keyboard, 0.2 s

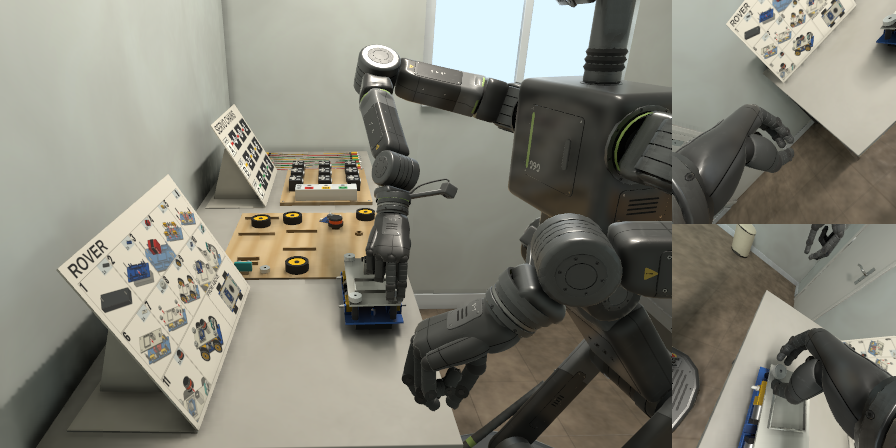R 111 460 817, 0 100 1, -16 1 -99, 30, tips 15 24 124, 24 69 125, 7 70 125, -10 40 65, -22 40 58. L 123 400 460, 0 100 0, 97 0 -23, 5, tips 15 -37 124, 24 -56 125, 6 -57 125, -10 -40 66, -22 -39 60. Base. Camera 551, 0 38 93, 100 0 0

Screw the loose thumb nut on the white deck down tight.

R> a1 q7
